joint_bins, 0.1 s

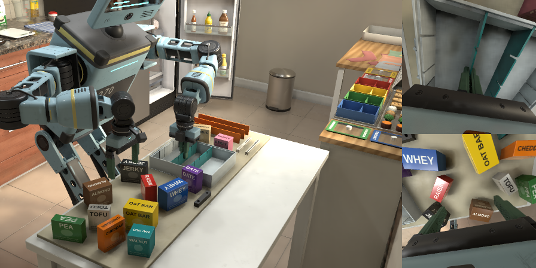R joints 122 73 -91 116 -88 91 -136, 440 -371 166, 0 0 -100, 0 -100 0, 110. L joints 123 8 -113 95 -87 67 -4, 453 -9 49, 0 0 -100, 100 0 0, 2. Torso joints 380. Base. Camera 1202 -1352 876, -41 81 -43, 88 47 5

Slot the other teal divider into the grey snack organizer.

128 128 128 128 128 128 128 255 128 128 128 128 128 128 128 0 128 128 128 128
